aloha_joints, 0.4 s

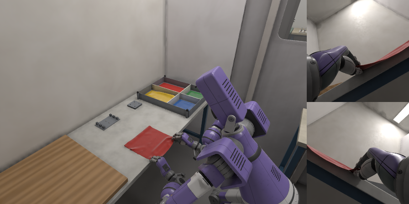R joints 80 45 -109 116 -72 -88 116, 488 -97 811, 92 14 -36, 36 6 93, 0, tips 16 40 123, 21 53 125, 4 52 124, -12 48 122. L joints 71 53 -98 116 -78 -80 121, 491 136 811, 92 -14 -36, -36 6 -93, 0, tips 15 -38 126, 22 -52 126, 4 -49 127, -12 -47 122. Torso joints 334. Base. Camera -38 793 1760, 53 -67 -52, -79 -61 -2
[1.246, 0.928, -1.718, 2.019, -1.357, -1.389, 2.109, 0.00, 0.015, -0.038, 0.126, 0.022, -0.052, 0.126, 0.004, -0.049, 0.127, -0.012, -0.047, 0.122, 1.391, 0.791, -1.899, 2.016, -1.262, -1.531, 2.033, 0.00, 0.016, 0.040, 0.123, 0.021, 0.053, 0.125, 0.004, 0.052, 0.124, -0.012, 0.048, 0.122, 0.334, 0.000, 0.000, 0.000]

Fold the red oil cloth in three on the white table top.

[1.248, 0.928, -1.715, 2.026, -1.353, -1.387, 2.103, 0.00, 0.017, -0.063, 0.116, 0.020, -0.037, 0.120, 0.005, -0.040, 0.122, -0.012, -0.048, 0.122, 1.391, 0.791, -1.897, 2.023, -1.260, -1.531, 2.026, 0.00, 0.017, 0.056, 0.117, 0.020, 0.041, 0.120, 0.004, 0.048, 0.122, -0.012, 0.047, 0.122, 0.334, 0.000, 0.000, 0.000]
